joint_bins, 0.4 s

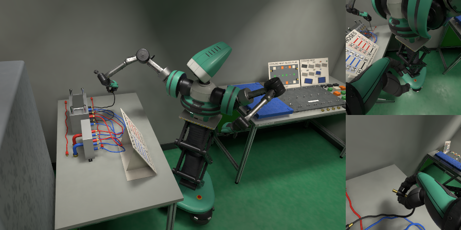R joints 3 125 -47 81 -70 93 -10, 130 -717 1074, -15 -30 -94, -96 26 7, 14, tips 15 33 124, 23 61 125, 6 62 125, -10 43 56, -22 42 51. L joints -2 132 0 117 -20 88 94, 254 291 1143, -35 20 -92, 32 94 9, 29, tips 15 -25 124, 24 -69 125, 7 -68 125, -10 -40 66, -21 -39 60. Torso joints 321. Base. Camera 1541 465 2093, -76 -34 -56, -45 89 8

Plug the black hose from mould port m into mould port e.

135 136 122 147 99 97 95 0 127 128 129 128 128 128 128 128 128 128 128 128 128 128 128 128 128 128 128 128 128 128 78 128 128 128 128 128 128 128 128 128 128 128 128 128 128 128 128 128 128 128
